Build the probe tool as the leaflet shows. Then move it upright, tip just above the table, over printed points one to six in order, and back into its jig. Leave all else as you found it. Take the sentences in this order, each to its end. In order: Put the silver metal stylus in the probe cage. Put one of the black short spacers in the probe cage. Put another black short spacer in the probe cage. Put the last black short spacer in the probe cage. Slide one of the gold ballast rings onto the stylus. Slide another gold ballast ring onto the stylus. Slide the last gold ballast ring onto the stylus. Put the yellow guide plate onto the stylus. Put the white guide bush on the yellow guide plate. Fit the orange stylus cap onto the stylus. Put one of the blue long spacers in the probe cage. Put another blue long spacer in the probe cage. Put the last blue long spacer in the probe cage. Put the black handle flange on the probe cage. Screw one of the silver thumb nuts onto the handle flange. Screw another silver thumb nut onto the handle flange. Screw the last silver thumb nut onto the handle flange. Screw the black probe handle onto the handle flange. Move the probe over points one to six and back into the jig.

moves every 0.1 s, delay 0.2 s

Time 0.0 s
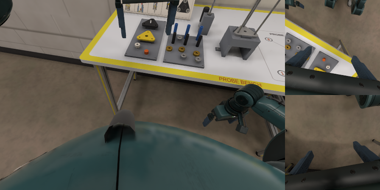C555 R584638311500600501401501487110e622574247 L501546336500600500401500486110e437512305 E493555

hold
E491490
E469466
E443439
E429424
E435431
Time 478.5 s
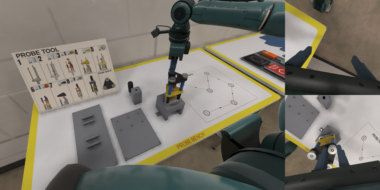C546 R529579365500600500518500598024e592520323 L392596244501600500428500431110e379536171 E474546

hold
hold
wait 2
R500501500500499500500
R499501500500494500500
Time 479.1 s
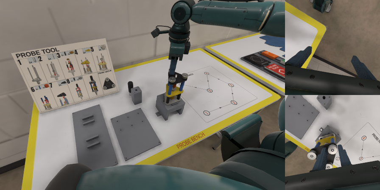C546 R529579365500600500518500598030e592520323 L392596244501600500428500431110e379536171 E474546

R499500500500486500500
R500499500500474500500
R501500500500464500500
R501500500500456500500
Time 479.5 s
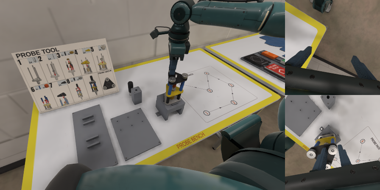C546 R529579365501600500503500600030e592521323 L392596244501600500428500431110e379536171 E474546

R500500499500451500500e500499500
R500500499500449500500
R500500500500448500500
R501501501500448499500
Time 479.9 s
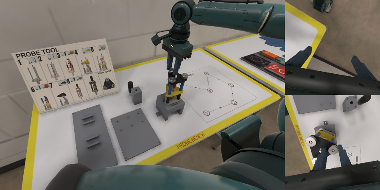C546 R529579365501600500449500586030e592522323 L392596244501600500428500431110e379536171 E474546

R500500501500448500500e499500500
R499500500500449500500
R500499500500449500500
R500500500500448499500
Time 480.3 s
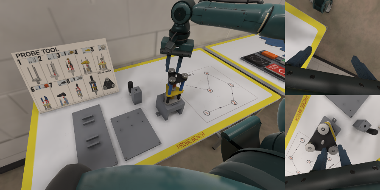C546 R530579364500600501401500516030e592522323 L392596244501600500428500431110e379535171 E474546

R500500500500448500500e500499501
R499500499500448500500
R500500500500449500500
R500501500500449499500
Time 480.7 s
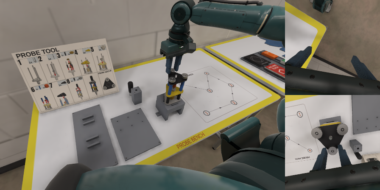C546 R530580364500600501418501443030e592524323 L392597244501600500428500431110e379536171 E474546

R500499500500448500500e500500500
R500499499500448500500
R500500500500449500500
R500501500500449499500
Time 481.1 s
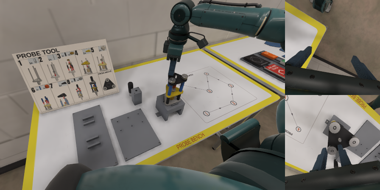C546 R530580365499600501480501402030e592524323 L392597244501600500428500431110e379536171 E474546

R500500501500448500500e499499500
R500500500500448500500
R500499500500449500500
R501500500500449500500
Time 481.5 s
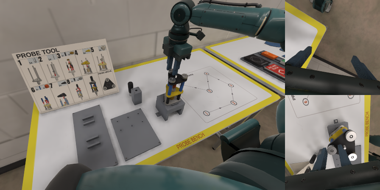C546 R530579365499600500554501416030e592524323 L392597244501600500428500431110e379535171 E474546

R501501500500448500500e500500500
R500501500500448500500
R499500500500449500500
R500500500500453500500
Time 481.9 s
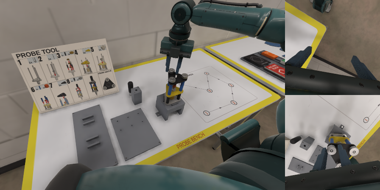C546 R530579366499600500594500467030e593525323 L392596244501600500428500431110e379536171 E474546

R500500500500458500500e500499500
R500500500500469500500
R500500500500480500500
R500500500500490500500
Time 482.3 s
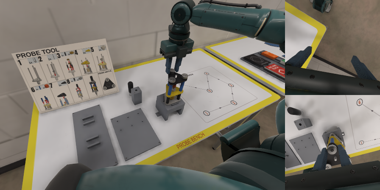C546 R529579366500600499591500541030e592526324 L392597244501600500428500431110e379536171 E474546

hold
hold
R500500500500501500470
hold
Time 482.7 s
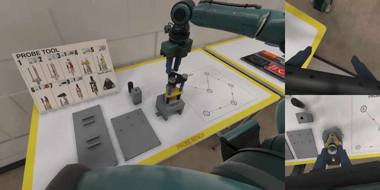C546 R529579366500600499585500553030e592525324 L392597244501600500428500431110e379536171 E474546

hold
hold
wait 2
R500500500500506500500
R500500500500515500500
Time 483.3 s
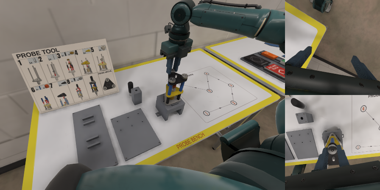C546 R529579366500600499585500552024e592525324 L392597244501600500428500431110e379536171 E474546

R500500500500525500500
R500501500500534500500
R500500501500541500500e499497500
R500500501500546500500
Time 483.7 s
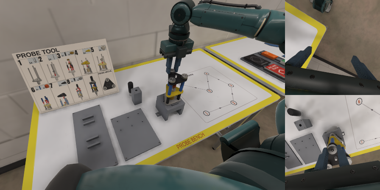C546 R529579366500600499596500527024e592526324 L392597244501600500428500431110e379536171 E474546

R501500501500548500500
R501500500500549500500
R501500500500549500500e500497499
R501500500500548499500
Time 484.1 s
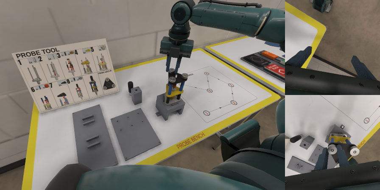C546 R530579366499600500592501461024e592525324 L392596244501600500428500431110e379536171 E474546

R501500500500546499500
R501500500500544500500
R500500499500540500500e500497500
R500500499500537500500
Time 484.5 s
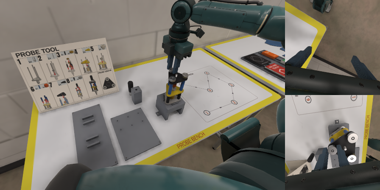C546 R530578365499600500546501411024e592523323 L392596244501600500428500431110e379536171 E474546

R500500499500532500500
R500500500500529500500
R500500500500525500500
R500500500500522500500
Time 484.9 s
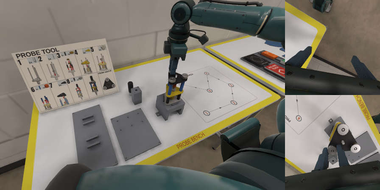C546 R530579365500600501496501400024e592524323 L392596244501600500428500431110e379536171 E474546

R500500500500521500500
R500500500500520500500e500497500
R500500499500520500500
R500500499500520500500
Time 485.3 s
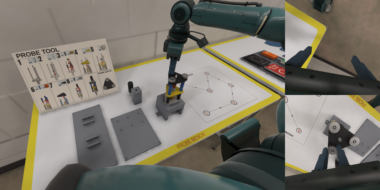C546 R530579365500600501464501407024e592524323 L392596244501600500428500431110e379536171 E474546

R500500499500521500500
R500500500500521500500
R500500500500520500500
R500500500500520500500
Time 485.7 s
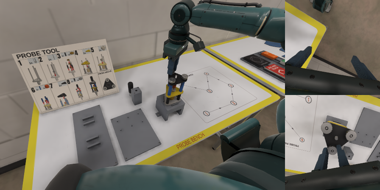C546 R530580365500600501438501422024e592524323 L392597244501600500428500431110e379536171 E474546

R500500500500521500500e500497499
R500500500500521500500
R500500500500521500500
R500500500500521500500
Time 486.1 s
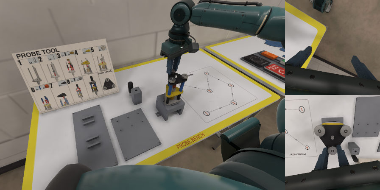C546 R530579365501600501418501443024e592523323 L392596244501600500428500431110e379535171 E474546

R500500500500521500500
R500500500500521500500
R500500500500520500500
R500500500500519500500
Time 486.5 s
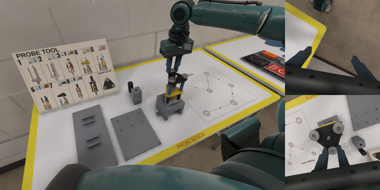C546 R530579364501600501406501467024e592523323 L392596244501600500428500431110e379536171 E474546

R500500500500515500500
R500500500500511500500e500496499
R500500500500508500500
R500500500500507500500
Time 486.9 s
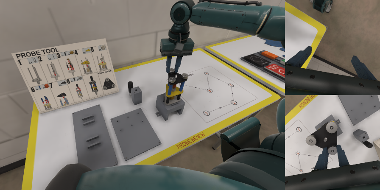C546 R530579364501600500400501492024e592523323 L392596244501600500428500431110e379536171 E474546

R500500500500507500500
R500500500501508500500
R500500500501513500500
R500500500500518500500
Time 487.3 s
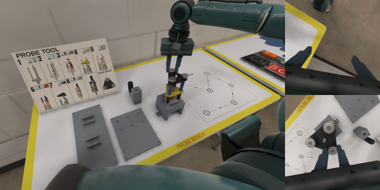C546 R530579364501600500400501502024e592522323 L392596244501600500428500431110e379536171 E474546

R500500500500520500500
R500500500500520500500
R501500500500520500500
R501500500500521500500
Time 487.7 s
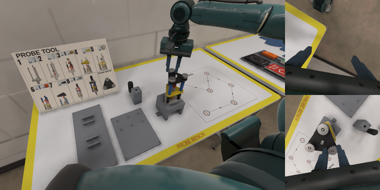C546 R529579364501600501404501529024e592522323 L392596244501600500428500431110e379536171 E474546

R501500500500521500500
R501500500500519500500e500496499
R501500500500512500500
R501500500500505500500
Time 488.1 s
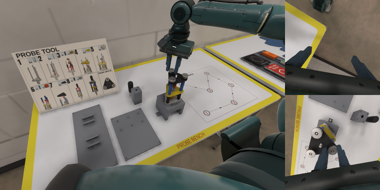C546 R529579364501600501415501553025e592522323 L392596244501600500428500431110e379536171 E474546

hold
hold
R501500500500505500500
R501500500500510500500
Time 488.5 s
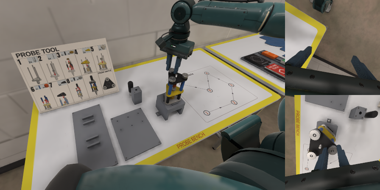C546 R529579365501600500421500562024e592521323 L392596244501600500428500431110e379536171 E474546

R501500500500511500500
R501500500500510500500
R500500499500507499500
R500500499
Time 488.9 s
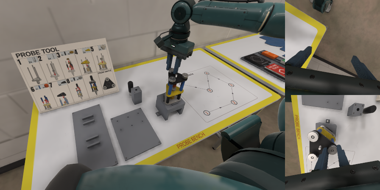C546 R529579365500600500430500571024e592521323 L392596244501600500428500431110e379536171 E474546

hold
hold
R500500499499500500515
R500500499499500500508
R500500500
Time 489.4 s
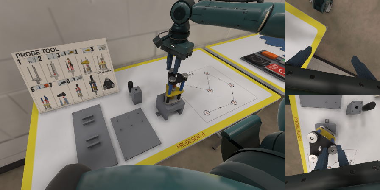C546 R529579365501600501433500574024e592521323 L392596244501600500428500431110e379536171 E474546

hold
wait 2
R500498500
R500495500
R500492500
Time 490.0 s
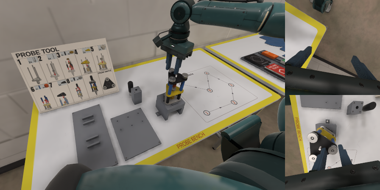C546 R529579365501600500433501574032e592521323 L392596244501600500428500431110e379536171 E474546

R499489501
R496485502
R493483503
R487486506
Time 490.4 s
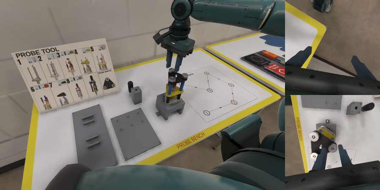C546 R529575365501600500433501574032e592520323 L392596244501600500428500431110e379536171 E474546

R483491508
R480497509
R479500509
R478501509
